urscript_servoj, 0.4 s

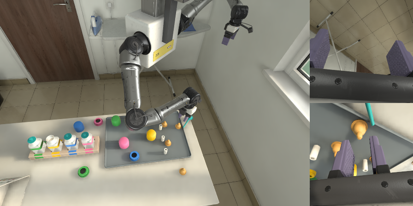R joints 52 42 -71 121 61 -103 -15, 406 -183 98, -1 -12 -99, 100 -5 0, 28. L joints -16 116 26 130 115 -81 48, 355 346 370, 0 0 -100, 0 -100 0, 94. Torso joints 343. Base. Camera 635 -803 940, -38 53 -76, 77 63 5
servoj([0.9099, 0.7350, -1.2400, 2.1058, 1.0597, -1.8039, -0.2692]) # right
rq_move(180) # right
servoj([-0.2783, 2.0254, 0.4616, 2.2668, 2.0013, -1.4069, 0.8291]) # left
rq_move(0) # left
set_torso([0.343])
set_base([0.000, 0.000, 0.0000])

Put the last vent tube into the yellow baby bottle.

servoj([0.9089, 0.5904, -1.2845, 1.9857, 1.0281, -1.6886, -0.3619]) # right
servoj([-0.2779, 2.0240, 0.4617, 2.2682, 2.0019, -1.4058, 0.8299]) # left
set_base([0.000, 0.000, -0.0001])
